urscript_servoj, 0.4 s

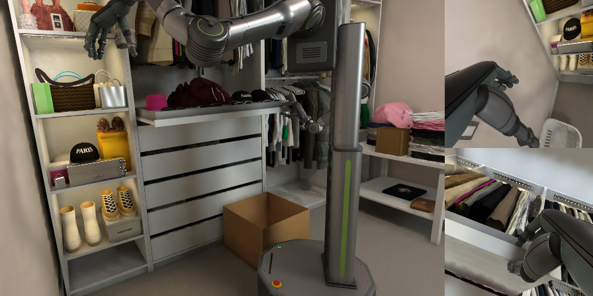R joints -49 17 97 31 77 -8, 180 -501 1054, 90 -43 0, 0 0 100, 18, tips 19 29 148, 20 75 148, 7 54 74, -12 52 67, -26 49 60. L joints 45 56 96 53 -100 17, 689 496 1343, 0 0 -100, -100 0 0, 114, tips 18 13 147, 25 -124 148, 5 -124 149, -15 -125 145, -33 -123 122. Torso joints 941. Camera 117 1344 1222, 24 -94 -22, -97 -24 -5
servoj([-0.8512, 0.2936, 1.6879, 0.5371, 1.3472, -0.1402]) # right
rq_move(216) # right
set_thumb([0.019, 0.029, 0.148]) # right
set_index([0.020, 0.075, 0.148]) # right
set_middle([0.007, 0.054, 0.074]) # right
set_ring([-0.012, 0.052, 0.067]) # right
set_little([-0.026, 0.049, 0.060]) # right
servoj([0.7788, 0.9783, 1.6794, 0.9303, -1.7452, 0.2984]) # left
rq_move(0) # left
set_thumb([0.018, 0.013, 0.147]) # left
set_index([0.025, -0.124, 0.148]) # left
set_middle([0.005, -0.124, 0.149]) # left
set_ring([-0.015, -0.125, 0.145]) # left
set_little([-0.033, -0.123, 0.122]) # left
set_torso([0.941])

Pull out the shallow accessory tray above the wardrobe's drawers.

servoj([-0.8647, 0.2867, 1.6989, 0.5223, 1.3521, -0.1352]) # right
rq_move(213) # right
set_thumb([0.021, 0.028, 0.148]) # right
set_index([0.024, 0.075, 0.148]) # right
set_middle([0.007, 0.053, 0.075]) # right
set_ring([-0.012, 0.051, 0.067]) # right
servoj([0.7769, 0.9790, 1.6812, 0.9315, -1.7440, 0.2991]) # left
